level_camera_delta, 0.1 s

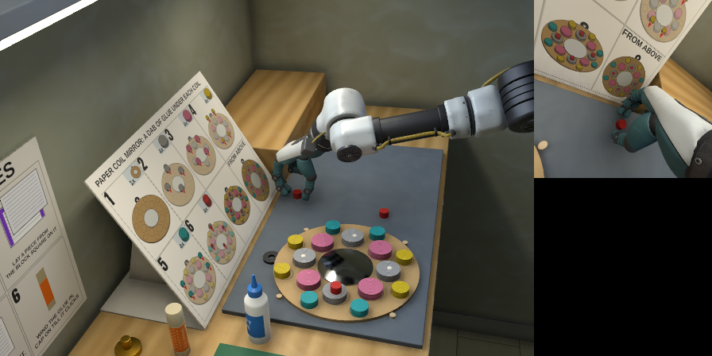R 13 657 997, 0 100 0, -83 0 55, 31, tips 16 23 124, 23 69 125, 7 70 125, -10 40 65, -21 39 58. Base. Camera 684, -4 53 85, 100 7 0

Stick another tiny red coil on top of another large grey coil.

R501501500500500500499t500501500i500501500m500499500r500500502l500500501 B500500500
